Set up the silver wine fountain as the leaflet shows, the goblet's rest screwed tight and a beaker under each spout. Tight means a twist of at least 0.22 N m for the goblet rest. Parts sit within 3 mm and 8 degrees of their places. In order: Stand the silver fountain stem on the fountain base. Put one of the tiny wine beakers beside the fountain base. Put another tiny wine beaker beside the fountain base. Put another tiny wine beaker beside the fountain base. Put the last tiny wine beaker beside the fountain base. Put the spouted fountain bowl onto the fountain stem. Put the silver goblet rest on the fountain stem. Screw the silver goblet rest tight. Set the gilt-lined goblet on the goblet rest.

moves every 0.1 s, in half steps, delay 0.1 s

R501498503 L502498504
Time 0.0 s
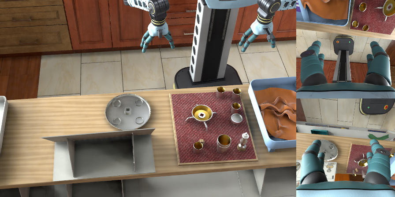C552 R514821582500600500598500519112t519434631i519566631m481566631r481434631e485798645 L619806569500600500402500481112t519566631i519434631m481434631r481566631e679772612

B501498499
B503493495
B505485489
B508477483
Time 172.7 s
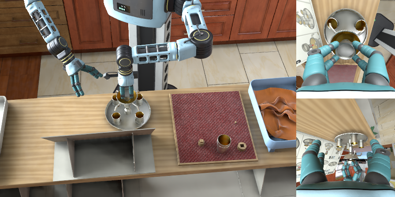C552 R437854553559571460556500583112t519434631i519566631m481566631r481434631e373773631 L481843534500600500490500600029t520522629i519478630m481477630r481523630e556784547

L501502503500560500500
L502502501500580500500
L502502501500568500500
L502502501500542500500
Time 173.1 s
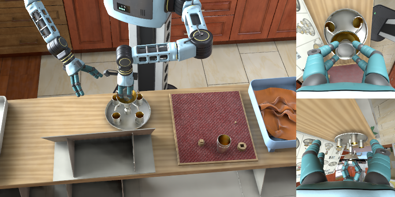C552 R437854553559571460556500583112t519434631i519566631m481566631r481434631e373773631 L481843534500600500516500599028t520522629i519478630m481477630r481523630e556784547

hold
hold
hold
hold
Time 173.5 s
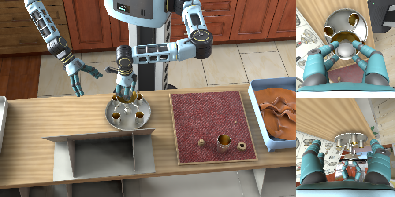C552 R437854553559571460556500583112t519434631i519566631m481566631r481434631e373773631 L481843534500600500534500594028t520522629i519478630m481477630r481523630e556784547

L501502503500512500500
L502502501500530500500
L502502501500560500500
L502502501500582500500t498481494r501467484
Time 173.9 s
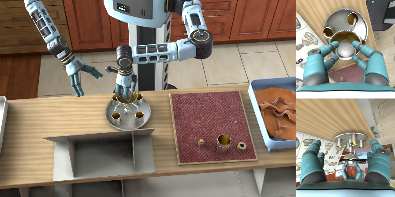C552 R437854553559571460556500583112t519434631i519566631m481566631r481434631e373773631 L481843534500600500543500590028t520522629i519478630m481477630r481523630e556784547

L502502501500570500500
hold
hold
hold
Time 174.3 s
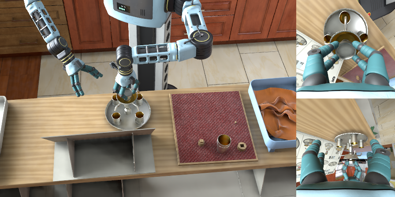C552 R437854553559571460556500583112t519434631i519566631m481566631r481434631e373773631 L481843534500600500571500570029t520522630i519478630m481477630r481523630e556785547

hold
hold
L502502501500514500500
L502502501500530500500
L502502501500560500500
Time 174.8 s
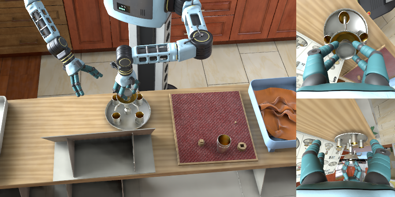C552 R437854553559571460556500583112t519434631i519566631m481566631r481434631e373773631 L481843534500600500574500567029t520522630i519478630m481477630r481523630e556785547

L501502503500582500500
L501502503500570500500
hold
L502502501
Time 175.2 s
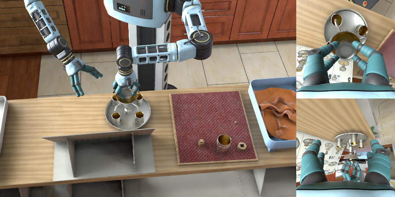C552 R437854553559571460556500583112t519434631i519566631m481566631r481434631e373773631 L480843534500600500594500535029t520522630i519478630m481477630r481523630e556785547

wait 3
Lt499490497i501517494m501517494r501482494
L502500501t500499500i500501500m500499500r500501500
Lt500502500i500498500m500498500r500502500
Lt500504500i500496500m500496500r500504500
Lt499507500i500493500m500494500r500506500
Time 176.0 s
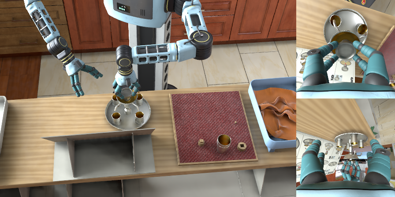C552 R437854553559571460556500583112t519434631i519566631m481566631r481434631e373773631 L480843534500600500595499531033t520525630i519475631m481475630r481526630e556785547

Lt499508500i500492500m500493500r500507500
Lt499506501r500505501
L501498503500494500500t499502501i500497501m500497501r500502501
L501498503500456500500e496494500
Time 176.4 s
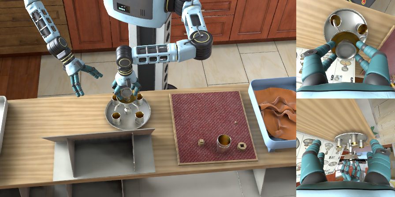C552 R437854553559571460556500583112t519434631i519566631m481566631r481434631e373773631 L480844534500600500595499531049t519533631i519468631m481468630r481532631e556785547

L501498503500414500500t500499500
L502500501499380502500
L502498501499366502500
L502498501500362500500
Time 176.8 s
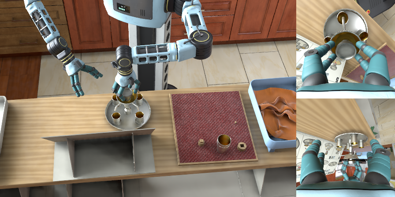C552 R437854553559571460556500583112t519434631i519566631m481566631r481434631e373773631 L480844534500600500577499564049t519532631i519467631m481467631r481532631e556785547

L502498501500362500500
L501500503500360500500e496494500
L501500503500360500500
L501498503500360500500
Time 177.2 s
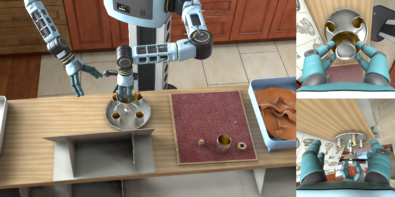C552 R437854553559571460556500583112t519434631i519566631m481566631r481434631e373773631 L480844534500600501499499600048t519532631i519467632m481468631r481532631e556785547

L503498502500360500500
L503500502498360499500
L502500501498360499500
L502500501500362500500
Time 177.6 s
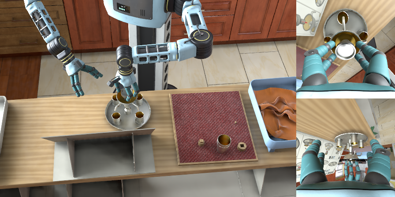C552 R437854553559571460556500583112t519434631i519566631m481566631r481434631e373773631 L481843534500600500428500569048t519532631i519467632m481468631r481532631e556784547

L501500503500362500500e496494500
L501500503500360500500
L501498503500360500500
L502498501500360500500
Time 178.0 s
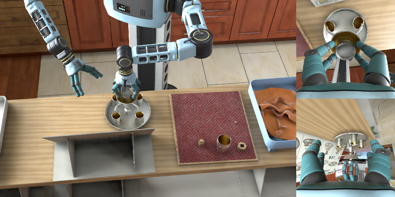C552 R437854553559571460556500583112t519434631i519566631m481566631r481434631e373773631 L481844534500600500400500498048t519532631i519467632m481468631r481532631e556783547

L502498501500360500500
L502498501500360500500
L501498503498360499500e496494500
L501500503498360499500
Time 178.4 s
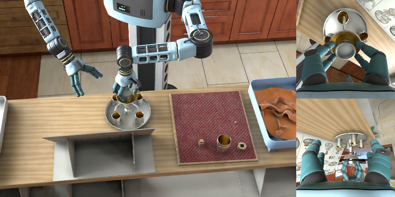C552 R437854553559571460556500583112t519434631i519566631m481566631r481434631e373773631 L481844534500600500425500434048t519532631i519467632m481468631r481532631e556783547

L501500503500368500500
L502500501500406500500
L502500501500448500500
hold
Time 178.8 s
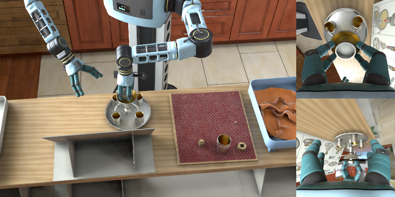C552 R437854553559571460556500583112t519434631i519566631m481566631r481434631e373773631 L480844534500600500492500400048t519532631i519467632m481468631r481532631e556782547

hold
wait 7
Lt500495500i500506500m500505500r500495500
hold
Lt500495500m500505500r500495500
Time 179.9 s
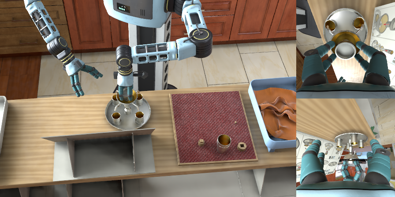C552 R437854553559571460556500583112t519434631i519566631m481566631r481434631e373773631 L480844534500600500496500400047t519531631i519468632m481468631r481531631e556782547

Lt500495500i500506500m500506500r500495500
Lt500495500i500506500m500506500r500495500
L502500501t500501500i500501500m500506500r500495500
Lt500496499i500508498m500507498r500494498
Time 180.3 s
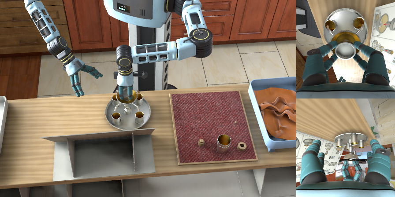C552 R437854553559571460556500583112t519434631i519566631m481566631r481434631e373773631 L480844534500600500496500400037t519526631i519473632m481474632r481526632e556782547

Lt500487496i500521492m500520493r500480493
Lt500481494i500528489m500526490r500474490
Lt500483494
hold
Lt499484495
hold
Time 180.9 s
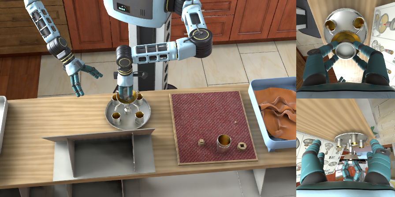C552 R437854553559571460556500583112t519434631i519566631m481566631r481434631e373773631 L480844534500600500496500400032t519524630i519475631m481477631r481523631e556782547

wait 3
L503500502500512500500
L503502502500530500500
L503502502500560500500
L502502501500578500500
L502502501500566500500t499482494i500530488m500527489r500473489
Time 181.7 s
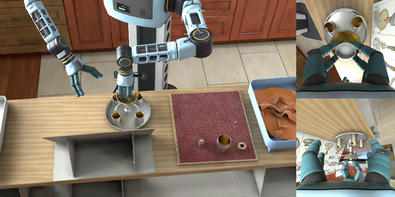C552 R437854553559571460556500583112t519434631i519566631m481566631r481434631e373773631 L481844534500600500482500402032t519524630i519475631m481477631r481523631e556783547

Lt499480493i500533486m500530487r500470487
L502502501500516500500t499478492i500536483m500533484r500467484
hold
hold
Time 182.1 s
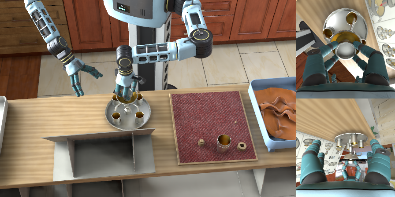C552 R437854553559571460556500583112t519434631i519566631m481566631r481434631e373773631 L481844534500600500455500410032t519524630i519476631m481477631r481523631e556783547

hold
L502502501500514500500
L502502501500530500500e496496500
L502502501500560500500
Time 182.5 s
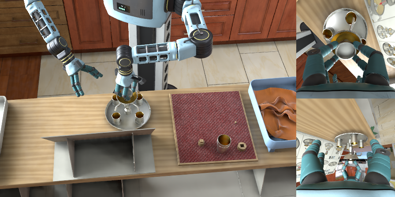C552 R437854553559571460556500583112t519434631i519566631m481566631r481434631e373773631 L480844534500600500452500412032t519524630i519476631m481478631r481523631e556783547

L502502501500578500500
L503502502500566500500
L503502502500540500500
hold
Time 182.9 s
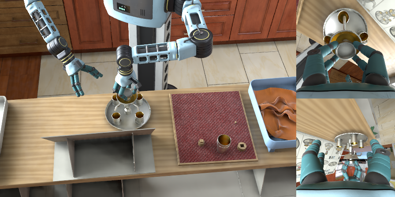C552 R437854553559571460556500583112t519434631i519566631m481566631r481434631e373773631 L481844534500600500426500433032t519524630i519476631m481478631r481523631e556783547

hold
L503502499
hold
hold
L502502501500514500500
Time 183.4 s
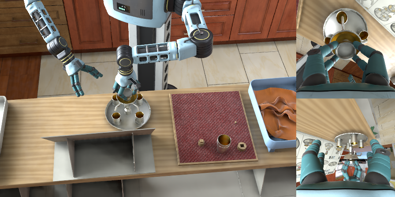C552 R437854553559571460556500583112t519434631i519566631m481566631r481434631e373773631 L481844534500600500421499438032t519524630i519476631m481478631r481523631e556783547

L502502501500530500500
L502502501500558500500
L502502501500578500500
L502502501500566500500
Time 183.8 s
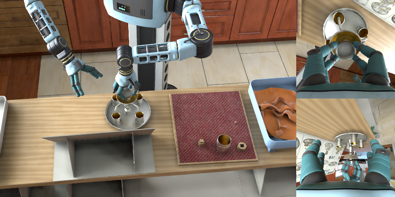C552 R437854553559571460556500583112t519434631i519566631m481566631r481434631e373773631 L481844534499600500411499455032t519524630i519476631m481478631r481523631e556783547

L503502499500540500500
hold
hold
L502502501
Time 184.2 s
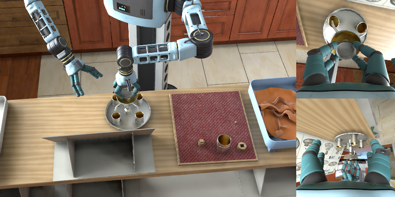C552 R437854553559571460556500583112t519434631i519566631m481566631r481434631e373773631 L481844534499600500403499477032t519524630i519476631m481478631r481523631e556784547

hold
L502502501498508499500
L502502501498520499500
L502502501500544500500
L502502501500572500500
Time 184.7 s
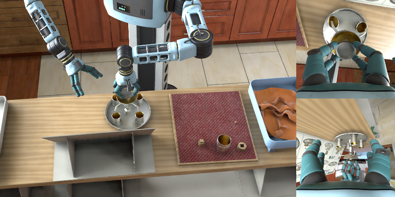C552 R437854553559571460556500583112t519434631i519566631m481566631r481434631e373773631 L481844534500600500402500481032t519524630i519476631m481478631r481523631e556784547

L502502501500574500500
L502502501500554500500
hold
hold
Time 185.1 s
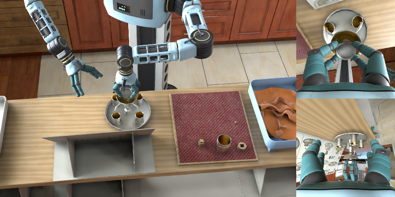C552 R437854553559571460556500583112t519434631i519566631m481566631r481434631e373773631 L481844534499600500401499517032t519524630i519476631m481478631r481523631e556784547

hold
hold
L502502501498514499500e496494500
L502502501498532499500
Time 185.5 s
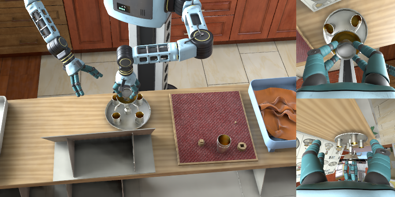C552 R437854553559571460556500583112t519434631i519566631m481566631r481434631e373773631 L481844534499600500402499521032t519524630i519476631m481478631r481523631e556784547

L502502501500568500500
L500502500500594500500
L500502500500582500500
L500502500500550500500
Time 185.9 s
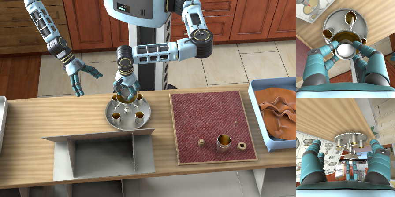C552 R437854553559571460556500583112t519434631i519566631m481566631r481434631e373773631 L481844534500600500416500555032t519524630i519476631m481478631r481523631e556784547

L502502501
hold
hold
Li501536483m501532484r501467484
L502502501498508499500i501536483m501532484r501467484
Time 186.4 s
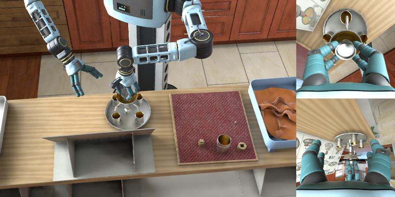C552 R437854553559571460556500583112t519434631i519566631m481566631r481434631e373773631 L481844534500600501425499566032t519524630i519476631m481478631r481523631e556784547

L502502501498522499500i501536483m501532484r501467484
L502502501500550500500i501536483m501532485r501467484
L500502500500586500500i501536483m501532485r501467484
L500502500500592500500i501536483m501532485r501467484
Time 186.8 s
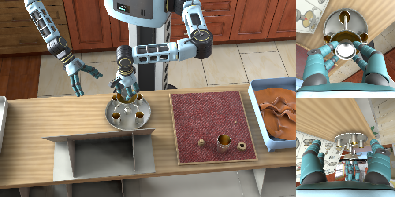C552 R437854553559571460556500583112t519434631i519566631m481566631r481434631e373773631 L481844534500600500433500574032t519524630i519476631m481478631r481523631e556784547

L500502500500568500500i501536483m501532485r501467484
Li501536483m501532485r501467484
Li501536483m501532485r501467484
Li501536483m501532485r501467484
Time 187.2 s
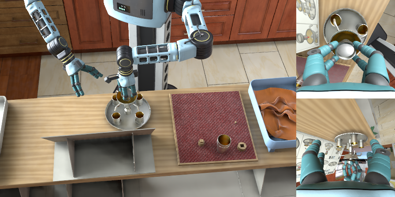C552 R437854553559571460556500583112t519434631i519566631m481566631r481434631e373773631 L481844534500600501468499595032t519524630i519476631m481478631r481523631e556785547

Li501536483m502532485r502467484
L502502501500502500500i502536483m502532485r502467484
L502502501500514500500i502536483m502532485r502467484
L502502501499532502500i502536483m502532485r502467484
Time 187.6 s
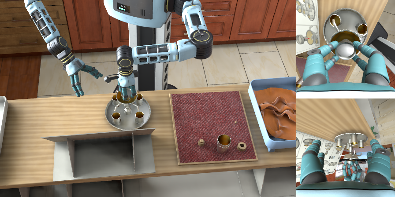C552 R437854553559571460556500583112t519434631i519566631m481566631r481434631e373773631 L481844534500600501470499595032t519524630i519476631m481478631r481523631e556785547

L502502501497568501500i502536483m502532485r502467484e496496500
L500502500497594501500i502536483m502532485r502467484
L500502500500582500500i502536483m502532485r502467484
L500502500500550500500i502536483m502532485r502467484
